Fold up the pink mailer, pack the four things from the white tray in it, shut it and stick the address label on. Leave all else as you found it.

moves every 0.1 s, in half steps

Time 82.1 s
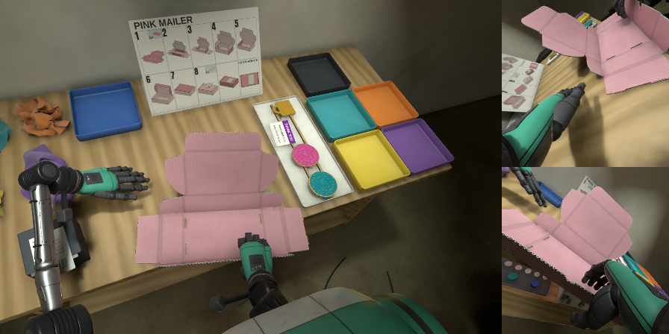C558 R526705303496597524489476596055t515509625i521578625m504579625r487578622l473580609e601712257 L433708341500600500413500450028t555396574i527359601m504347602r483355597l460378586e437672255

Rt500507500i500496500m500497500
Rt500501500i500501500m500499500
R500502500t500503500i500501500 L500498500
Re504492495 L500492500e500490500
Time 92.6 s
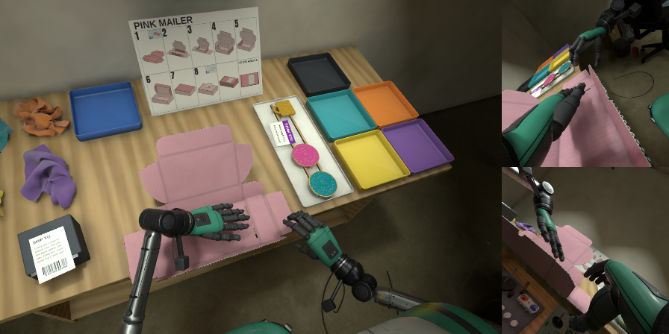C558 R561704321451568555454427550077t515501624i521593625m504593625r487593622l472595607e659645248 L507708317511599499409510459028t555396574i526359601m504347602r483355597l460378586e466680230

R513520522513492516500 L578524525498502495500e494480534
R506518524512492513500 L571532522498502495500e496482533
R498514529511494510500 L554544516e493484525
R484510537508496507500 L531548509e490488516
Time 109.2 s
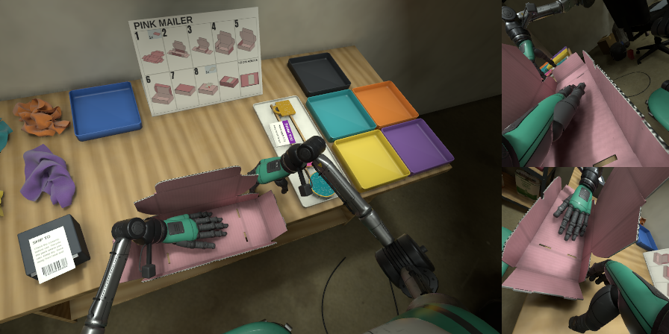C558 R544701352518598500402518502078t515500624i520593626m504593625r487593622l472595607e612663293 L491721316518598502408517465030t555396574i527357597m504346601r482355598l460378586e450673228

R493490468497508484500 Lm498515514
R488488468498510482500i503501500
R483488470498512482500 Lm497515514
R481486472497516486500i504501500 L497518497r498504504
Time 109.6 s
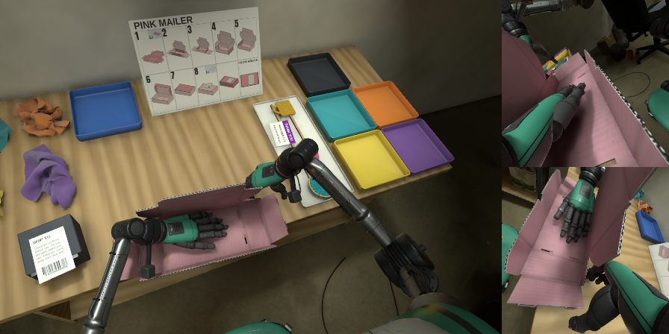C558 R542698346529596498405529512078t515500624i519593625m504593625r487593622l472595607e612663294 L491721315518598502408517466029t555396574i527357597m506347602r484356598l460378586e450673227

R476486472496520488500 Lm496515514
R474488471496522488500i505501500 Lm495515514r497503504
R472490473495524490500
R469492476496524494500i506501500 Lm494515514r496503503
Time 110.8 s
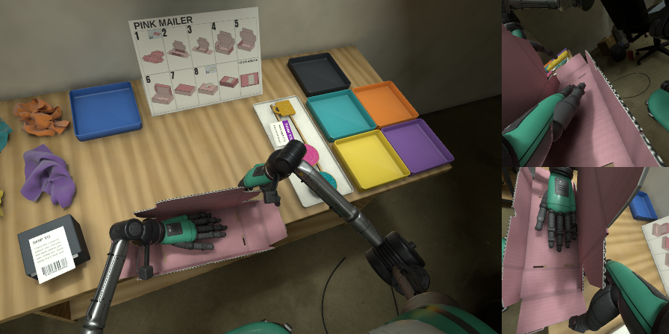C558 R539695344533593487414536536078t516501625i525595625m504593625r487593622l472595607e607664295 L490721315519598502408518466029t555396574i527357597m506347603r480357598l460378586e450673227

R570498560505508515500t500500501 Lr500500501
R567490548509510522500t499500499i499498500
R564484534514510526500t499500499i496500500 Lm492512511
R556478521515510529500i496501500 Lr501502502
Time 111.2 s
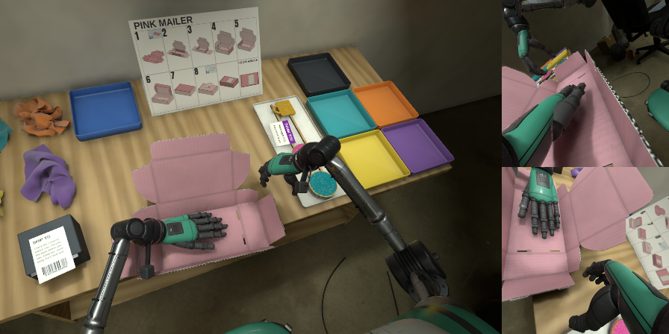C558 R552693353517598492412518544077t515501624i523592625m504593625r487593622l472595607e618664290 L490721315518598502408517466030t555396574i527357597m503346601r480355598l460378586e450673227

R548468503517512530500t500499500i497501500 Lm494513512r501501501
R545460489517512530500 Lr502501501
R543456482517512528500
R541456481517512528500 Lm494514513r502502502
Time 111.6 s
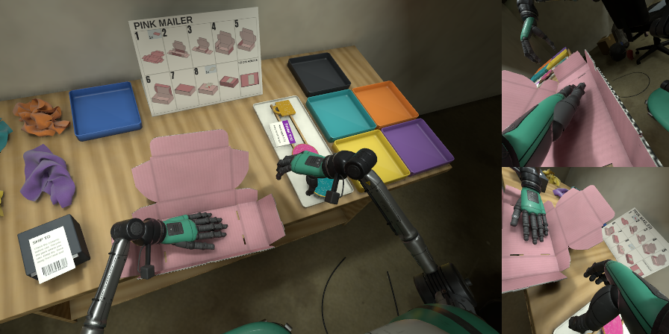C558 R560684351496600504415494552078t515500624i521593625m504593625r487593622l472595607e632664279 L490721315518598502408517466030t555396574i527357597m503346601r481355597l460378586e450673227

R539458480517512530500 Lr503502502
R535460481517512530500 Lm495514513
R528462481516512527500
R520466480516514525500
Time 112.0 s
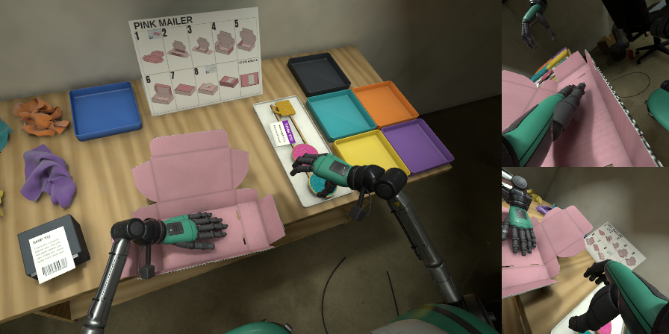C558 R566675347477596518423470557078t515500624i521593625m504593625r487593622l472595607e640666264 L490721315518598501408517466029t555396574i527357597m504346601r482355597l460378586e450673227

R514468480519518524500 Lm495514513
R509470480520518522500
R509470482520518522500 Lr502502502
R507476486516516521500 Lm495515514
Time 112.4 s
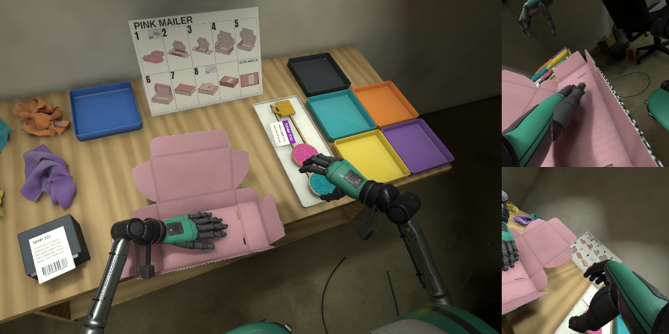C558 R568669343465587535438450560078t515500624i521593625m504593625r487593622l472595607e638672248 L490721315518598501408517466029t555396574i527357597m504346601r482355597l460378586e450673227

R505488493 Lr502502503
R500498500503502503500
hold
Lr502502502
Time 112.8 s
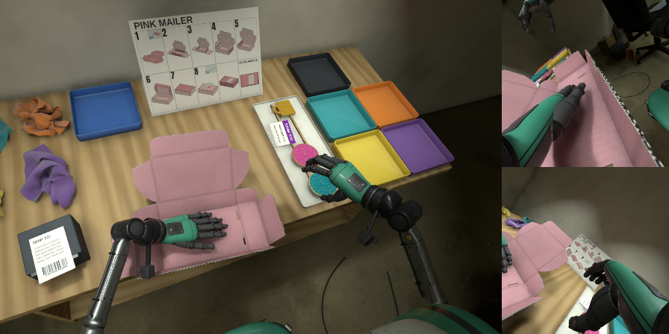C558 R568667342463585538441447560078t515500624i521593625m504593625r487593622l472595607e636674243 L490721315518598502408517466029t555396574i527357597m504346601r483355598l460378586e450673227

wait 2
Lr501501502
R499502504
hold
Lr500501501
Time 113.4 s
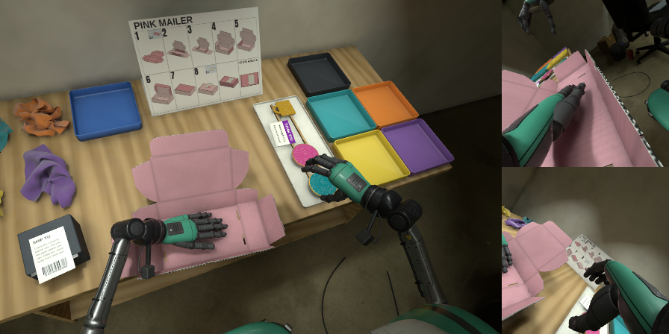C558 R568668342463585538441447560078t515500624i521593625m504593625r487593622l472595607e636674244 L490721315518598502408517466029t555396574i527357597m504346601r483355598l460378586e450673227

Lm495516515
Lr500502502
Lr500501501
R492496504503498503500
R483488505508496507500 Lr500500499
R476478506512496513500e494506500
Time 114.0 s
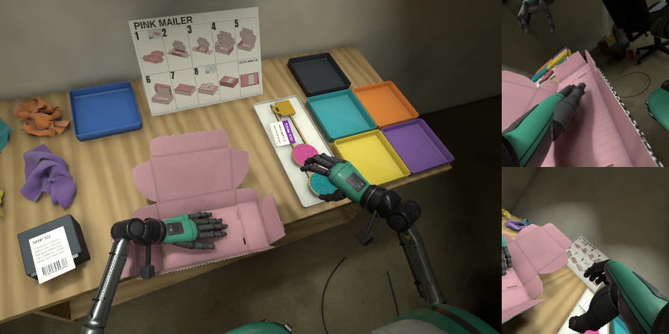C558 R566666343460583540441444558078t515500624i521593625m504593625r487593622l472595607e635675243 L490720315518598502408517466029t555396574i527357597m504347602r483356599l460378586e450673227

R470470506517494517500
R464460506522494521500e490508498 Lr499500498
R461448507527496525500 Lm496515514r499500498
R461440507529498530500e484510498 Lr499499497
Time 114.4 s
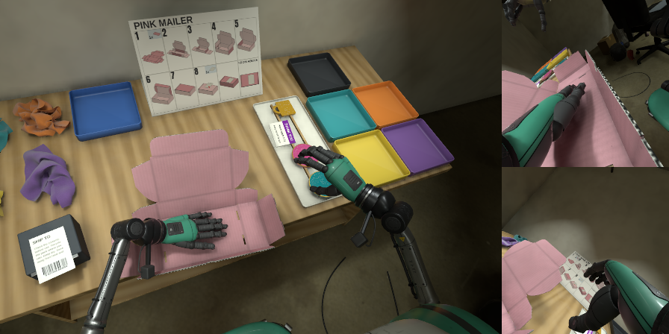C558 R559658344448570550448428547078t515500624i521593625m504593625r487593622l472595607e633677243 L490721315518598502408517466029t555396574i527357597m504347602r483356599l460378586e450673227

R465432508532500535500e484510498 Lr499498496
R471426510535506538500e481512499 Lr499498495
R483420513535512543500e475516499 Lm496515514r499497494
R495418513532520546500e475516499 Lr499497493
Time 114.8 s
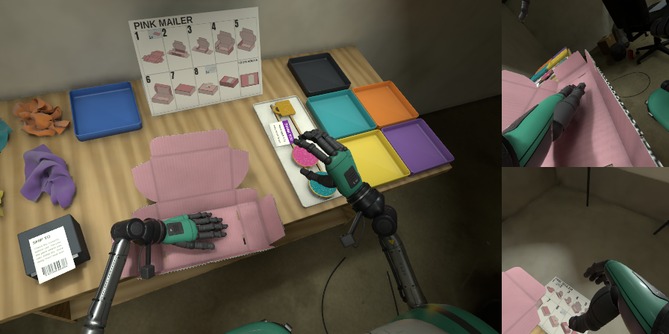C558 R553641346436540565471409528078t515500624i521593625m504593625r487593622l472595607e629679243 L490721315518598502408517466030t555396574i527357597m504346601r482354595l460378586e450673227

R511422517527528548500 Lr500500501
R524432522521534548500e470514500 Lm496516514r500500502
R540448525512542547500e470514502 Lr500502503
R551468529502548548500e470514502 Lr501503503
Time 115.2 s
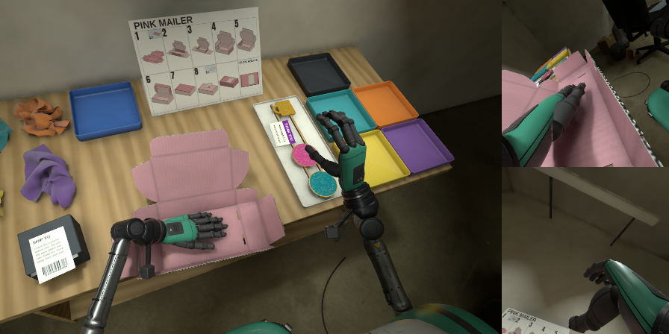C558 R557625350445508583509402515078t515500624i521593625m504593625r487594622l472595607e623682243 L490721315518598501408517466029t555396574i527357597m504346601r482353595l460378586e450673228

R558496532490552545500e465516502 Lm496516515
R560522533479554539500e463514503 Lr500501502
R556554533464552534500e461514507 Lm496517515
R547584534447550527500e460512511 Lm496517516
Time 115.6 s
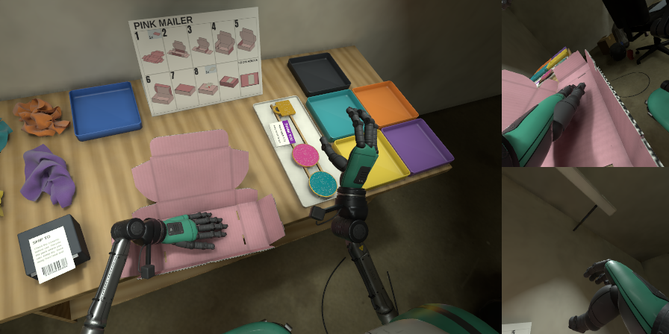C558 R571629356476509597542411519078t515500624i521593625m504593625r487594622l472595607e616685244 L490721315518598501408517466030t555396574i527357597m504346601r482354597l460378586e450673228

R531612533432542517500e458512521
R505636527417530506500e459508530
R477646521408514494500e459506540 Lr500501501
R455634513409496486500
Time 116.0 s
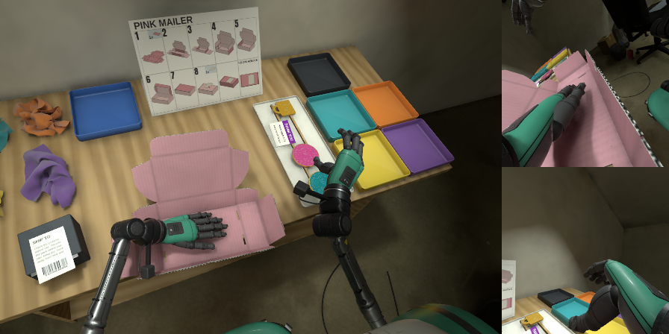C558 R573656361495558581554433551078t515500624i521593625m504593625r487594622l472595607e608687249 L490721315518598501408517465029t555396574i527357597m504346601r482355597l460378586e450673227

R441616504416478480500 Lm496517516
R433592497425464479500
R433570490433456480500
R435552487443450481500
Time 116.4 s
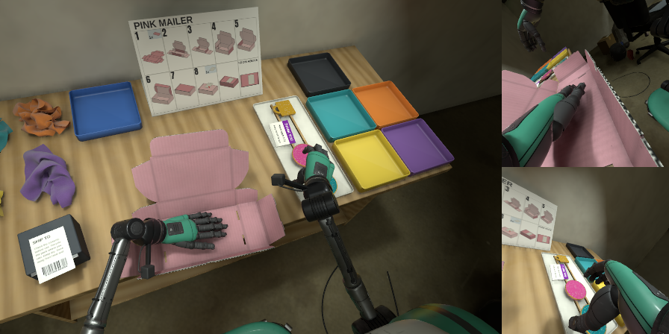C558 R561678359494592539531465588078t515500624i521593625m504593625r487594622l472595607e601686260 L490721315518598501408517466029t555396574i527357597m504346602r482355597l460378586e450673227

R438536483451448482500
R443524481459448485500
R452514480466450488500 Lr500501502
R460506481472452490500
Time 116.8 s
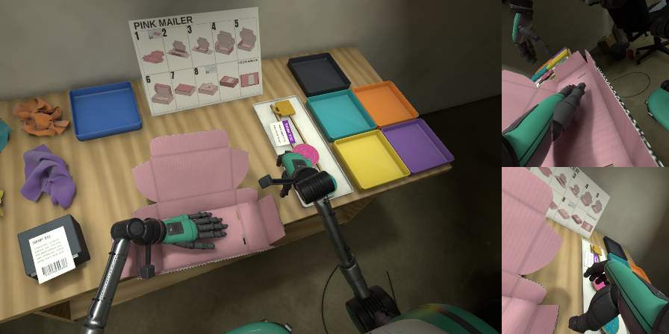C558 R549684353497600508493492599078t515500624i521593625m504593625r487594622l472595607e598683270 L490721315518598501408517466029t555396574i527357597m504346602r482355597l460378586e450673227

R466500483477458492500 Lr500501501
R473498486483464494500
R481498489486472497500 Lm497517515
R486498493490480498500
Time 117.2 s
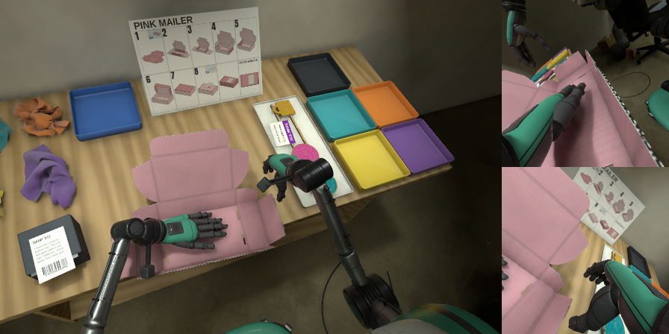C558 R543683349502600494468506594078t515500624i521593625m504593625r487594622l472595607e597680276 L490720315518598502408517466029t555396574i527357597m504347602r482356599l460378586e450673227

R491498497494488500500
R496500499498494499500
Lr500499498
Lr500499498
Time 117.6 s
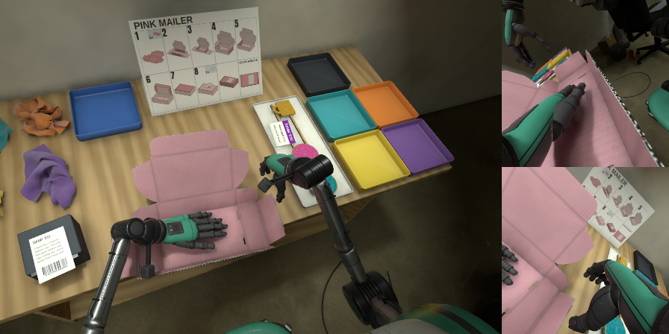C558 R542683348503600492462508592078t515500624i521593625m504593625r487594622l472595607e596680277 L490720315518598502408518466029t555396574i527357597m504347602r483356599l460378586e450673227

Lm496516514r500499498
R499504504 Lr500499497
R492522505496500499500 Lr500499496
R484548509492500497500 Lr500498495
R479564509491500497500 Lm496516514r499498495
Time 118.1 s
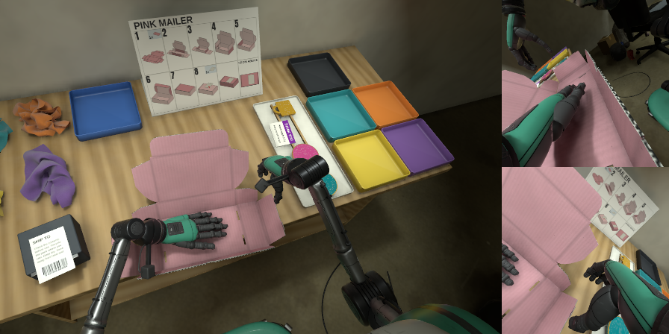C558 R541687348504599490462511592078t515500624i521593625m504593625r487594622l472595607e595680276 L490721315518598502408517465029t555396574i527357597m504346602r483355596l460378586e450673227

R480568508491498497500 Lr500499499
R484566503494492498500e507506492 Lr500502503
R492564499498484499500 Lr500502504
R501550498500476500500
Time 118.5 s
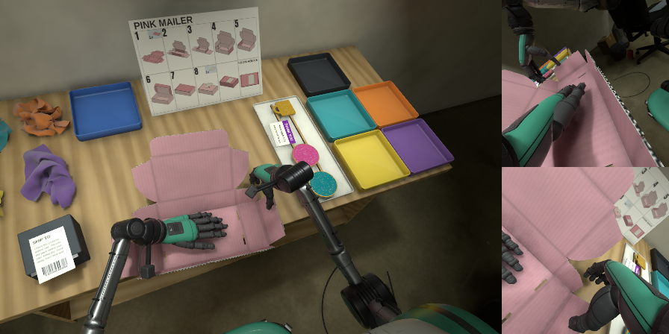C558 R538701348507599486457516589078t515500624i521593625m504593625r487594622l472595607e596681275 L490721315518598501408517465030t555396574i527357597m504346601r482355596l460378586e450673228

R506530496501470503500 Lm496517516r500499500
R508518496503466503500 Lm496517516r500501501
R508516495504466501500
R510512491502476501500
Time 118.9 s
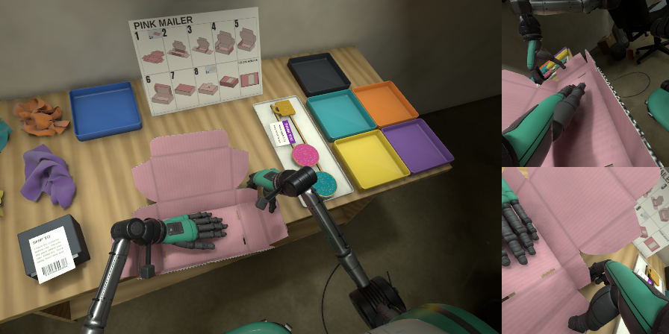C558 R539706347509599489438514577078t516500624i521593625m504593625r487594622l472595607e601681274 L490721315518598501408517465030t555396574i527357597m504346601r482355597l460378586e450673227

R509506480500486500500t499500500 Lm496518516
R510502474 Lr500501502
R509498471497496501500
R507498470497496501500
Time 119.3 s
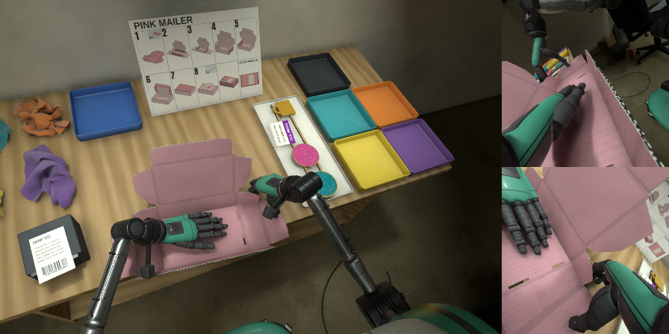C558 R541706342509599490433514573078t515500624i521593625m504593625r487594622l472595607e605682271 L490721315518598501408517466029t555396574i527357597m504346602r482355597l460378586e450673228

R503496474 Lr500500499
R499494474 Lr500500499
R494492475 Lr500501500
R488492474500502500500 Lr500501501
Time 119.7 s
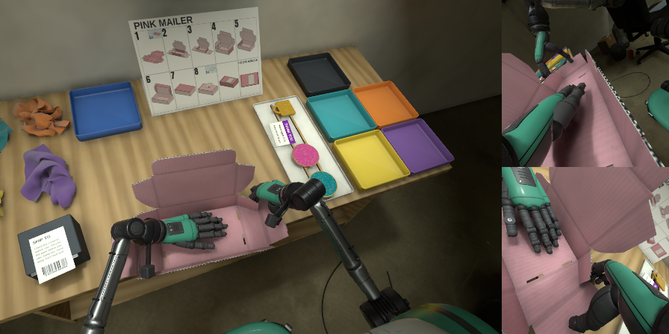C558 R541705337509599490432514572078t515500624i521593625m504593625r487594622l472595607e607683267 L490721315518598501408517466029t555396574i527357597m504347602r482355597l460378586e450673228

R486492476
R489494483500502500500 Lr500501502
Lm496518516
R497500501 Lr500500501
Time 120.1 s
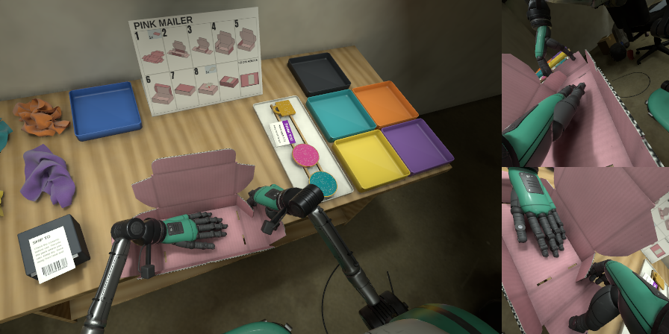C558 R539703333509599490434514573078t515500624i521593625m504593625r487594622l472595607e606683266 L490721315518598501408517465029t555396574i527357597m504347602r482355597l460378586e450673228

Ri499500500
Lr500500499
hold
R497500501i501500500
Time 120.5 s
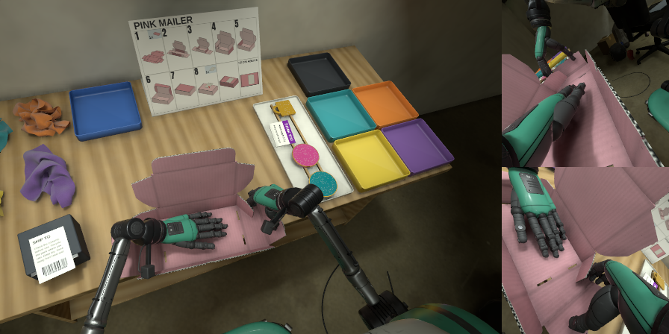C558 R539703333509599490433514573078t515500624i520593625m504593625r487594622l472595607e606683266 L490721315518598501408517465029t555396574i527357597m504347602r482355598l460378586e450673228

R487494495499502497500 Lr500500499
R477488492497504497500
R471484491497506497500
R472486494496506499500 Lr500499498
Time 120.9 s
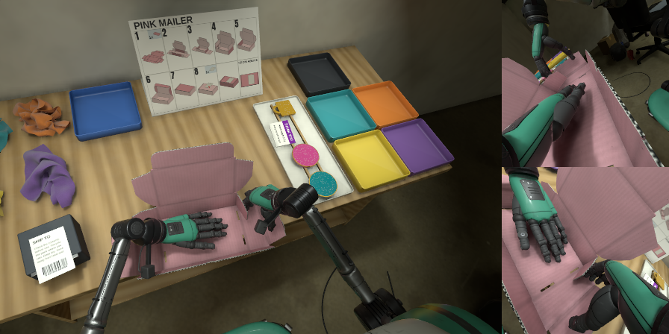C558 R536701331510599488436516575078t515500624i521593625m504593625r487594622l472595607e603683267 L490721315518598502408517466029t555396574i527357597m504347602r482356599l460378586e450673227

R472488496498508499500i501500500 Lr500499498
R471488498498510499500 Lr500499498
R470490500499512497500 Lm496517516r500499497
R468492501498514499500e481494516 Lr500499497
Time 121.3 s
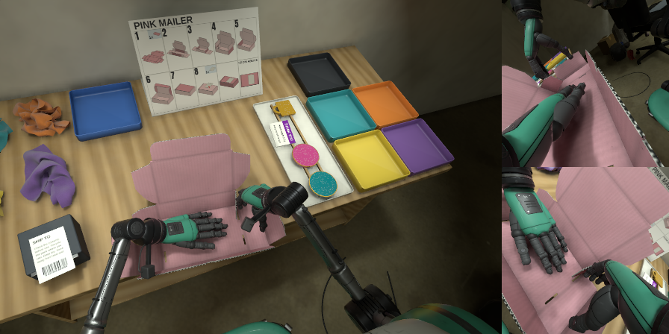C558 R530698330510598486441517579078t515500624i521593625m504593625r487594622l472595607e597683269 L490721315518598502408517465029t555396574i527357597m504347602r482356598l460378586e450673227

R467496503500516500500e490492522 Lr500498496
R468498505500516500500 Lm496516515r499498495
R470502506500518500500e486492520 Lm496517515r499497494
R469502508500518500500e489488524 Lr499497495
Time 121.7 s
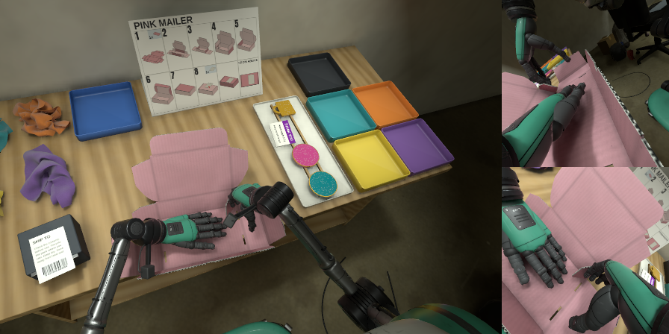C558 R523698330509598485451518585078t515500624i521593625m504593625r487594622l472595607e594682273 L490721315518598502408517465030t555396574i527357597m504346602r482354595l460378586e450673227

R471506510500516500500i500501500 Lr500501501
R473506509500514500500e487490517 Lm496517515r501502504
R483506506 Lr501503504
hold
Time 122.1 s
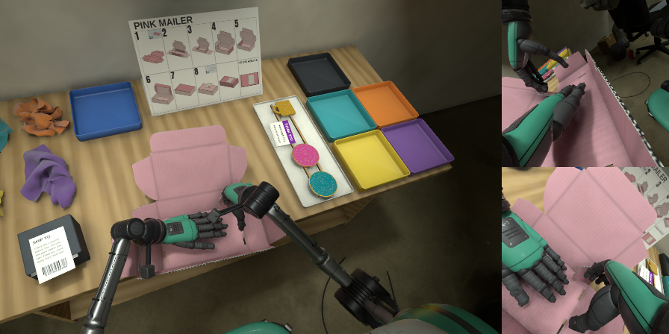C558 R518699332508598484460518590078t515500624i521593625m504593625r487594622l472595607e592679277 L490721315518598501408517465029t555396574i527357597m504346601r482354596l460378586e450673228

Ri501502500 Lr500501501
Lm497518516r500501502
R509496499t500504500i500497500m500496500r500496500l500497501 Lr500500501
R533486491503496503500t500510500i500490500m500490500r500491500l501491502
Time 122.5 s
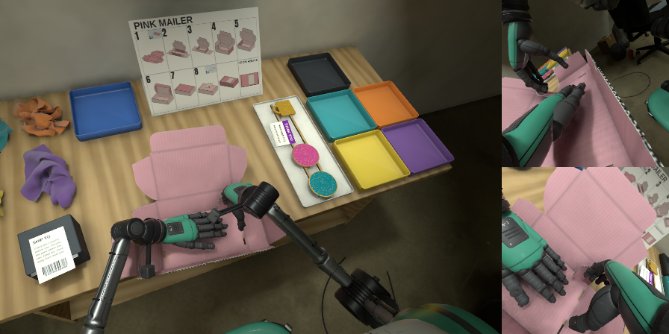C558 R519698332507598484460517590077t515501624i522593626m504593625r487593622l472594607e592680277 L490721315518598501408517465029t555396574i527357597m504346602r482355597l460378586e450673228

R558478481507496505500t500512500i499489500m500488500r500488500l500490502
R567476476511502504500t500512500i500489500m500488500r500488500l500488501 Lr500499499
R561478478513512505500t500499500i500498500m500497500r500494500l500495500
R556482480517522506500t500507500i500496500m500499500r500495500l500495500 Lr499500500
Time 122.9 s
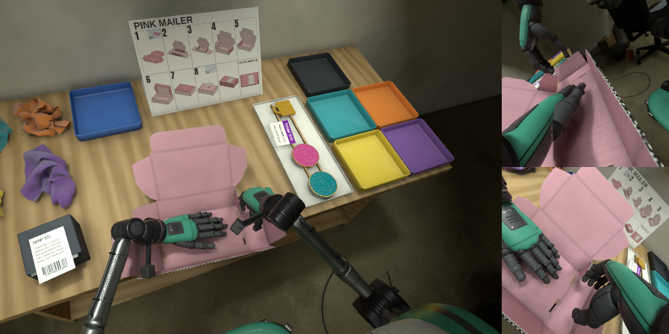C558 R531694327503600492461509592052t515513624i521580626m504579625r487579622l472580609e604682271 L490721315518598501408517465029t555396574i527357597m504347602r482354596l460378586e450673228

R551488476519526505500t500501500i500497500m500497500l500499500 Lr500502501
R545494465521526506500t500504500i500495500m500495500r500497500l500498500 Lm496518516
R538498454523526506500t500502500i500498500m500499500 Lr500501501
R532504442526524505500t501513498i500493499m500498499
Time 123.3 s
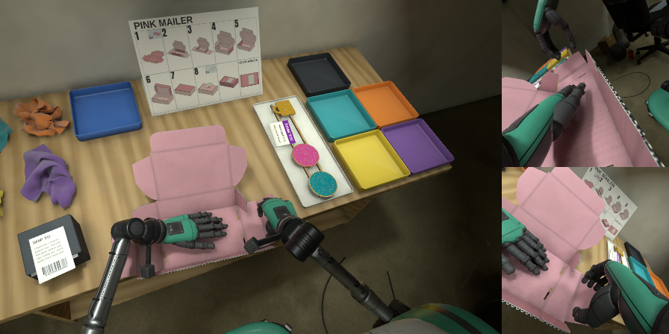C558 R540692321498600507478492597046t515516625i521577626m504577625r487576622l473579609e615683259 L490721315518598501408517465029t555396574i527357597m504347602r482355597l460378586e450673228

R525514439526522503500t500502500i500499500m500499500l500499500
R515538454523520502500e538494444
R506560479515516501500t499496501
R498572506508512501500 Lr501500500
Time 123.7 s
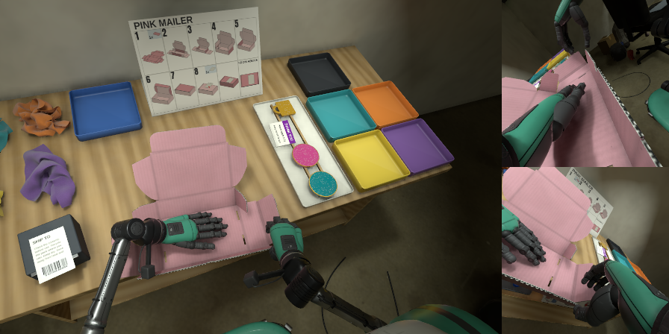C558 R544698312498597524493476597042t515519624i521575626m504576625r487576622l473578609e623682247 L490721315518598501408517465029t555396574i527357597m504347602r482355597l460378586e450673228

R494564523504508500500
R493538530
R493512531
R495500532
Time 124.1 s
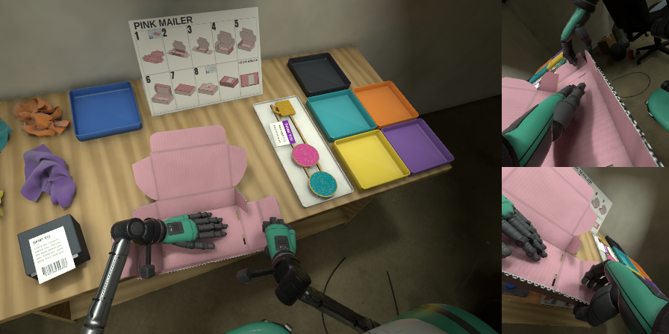C558 R542706317499597526496474597042t515519625i521575626m504576625r488575622l473578609e621683247 L490721315518598501408517465029t555396574i527357597m504347602r483355597l460378586e450673228

R493496530r500501500 Lr500501500
R490494528500498500500
R484492526502494501500 Lr500501501
R481492523502494501500t501501499 Lm497518516
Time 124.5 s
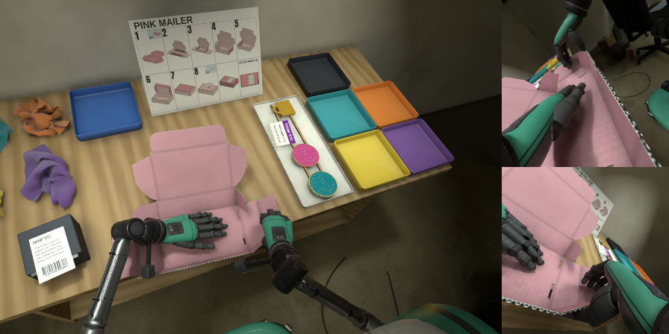C558 R540705322499597526494474596043t514517625i521575626m504576625r488576622l473578609e618684250 L490721315518598501408517465029t555396574i527357597m504347602r483355597l460378586e450673228

R480492520502494501500t501502499e492498521 Lr500500501
R479492518504492501500
R480490514506494500500
R487496506t501502500
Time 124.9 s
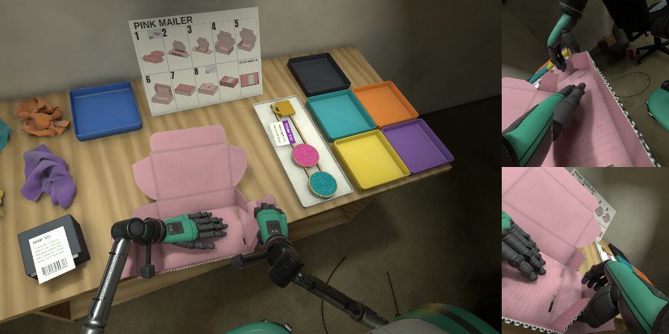C558 R536703326497596529490471595042t515518624i521575626m504576625r487576622l473578609e617683254 L490721315518598501408517465029t555396574i527357597m504347602r483355597l460378586e450673228

hold
Lr499500500
hold
R497500503500498500500 Lr499500499
R486496503504494501500
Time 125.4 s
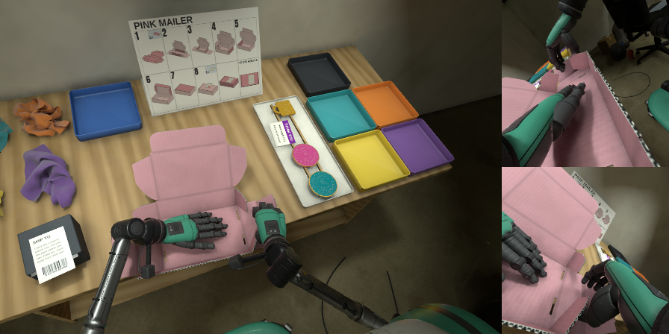C558 R535703326497596529489470595041t515519624i521575626m504576625r487576622l473578609e616684254 L490721315518598501408517465029t555396574i527357597m504347602r482355597l460378586e450673228

R476490502508492503500t501501501 Lr500501500
R473488499508490501500
R474488495508486501500
R475488493506486500500t501500500
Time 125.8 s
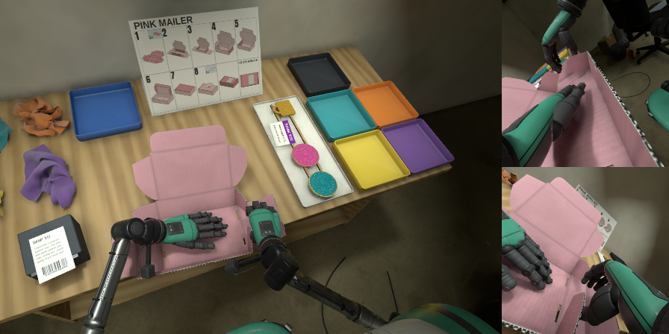C558 R530701325494594534483465592041t515520625i521575626m504576625r487576622l473578609e616684255 L490721315518598501408517465029t555396574i527357597m504347602r482355597l460378586e450673228

R476490491506486502500 Lm497518517r501500501
R474490488506492502500
R475490487508496503500t501499500
R476492485
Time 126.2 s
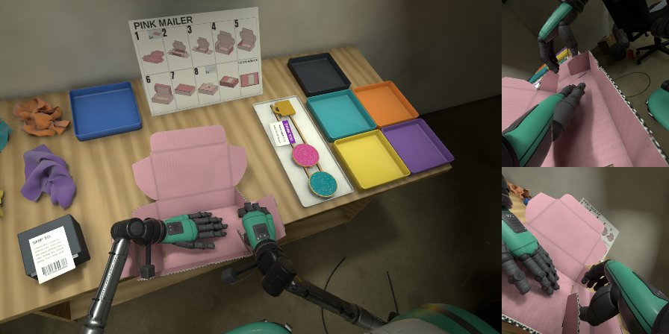C558 R525698323490592538477460589041t515519625i521575626m504576625r487576622l473578609e615684255 L490721315518598501408517465029t555396574i527357597m505346602r482355597l460378586e450673227

R477498483502500501500
R479500482
R480502480
R482506479 Lm496519516
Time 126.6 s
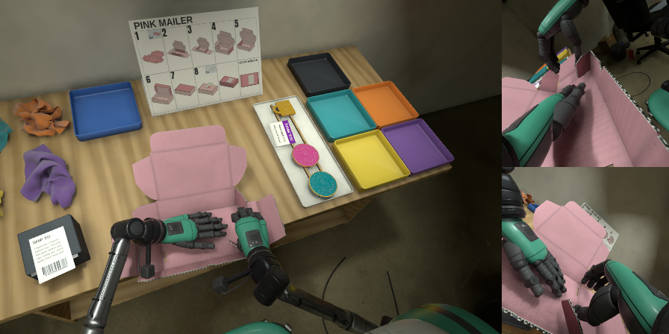C558 R521698319490591539477459588041t515519625i521575626m504576625r487576622l473578609e611685253 L490721315518598501408517465029t555396574i527357597m505346602r483355597l460378586e450673227

R484508479e491504497 Lr500501501
Rt501499499 Lm496518515
hold
hold
